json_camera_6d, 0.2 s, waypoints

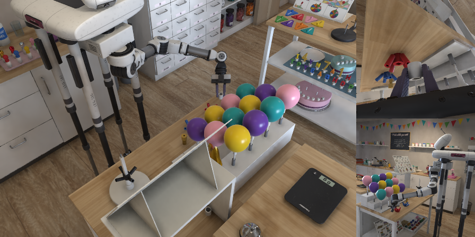R 250 -137 1782, 0 100 0, 100 0 -8, 28. Base. Camera 2004, -5 -71 -70
{"arm": {"position": [0.250, -0.137, 1.782], "rotation": [0.082, -0.001, 0.997, 0.997, 0.002, -0.082], "gripper": 0.028}, "base": [0.000, 0.000, 0.000]}

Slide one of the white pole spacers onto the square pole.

{"arm": {"position": [0.217, -0.124, 1.742], "rotation": [0.149, -0.014, 0.989, 0.987, 0.062, -0.148], "gripper": 0.001}, "base": [0.000, 0.000, 0.000]}
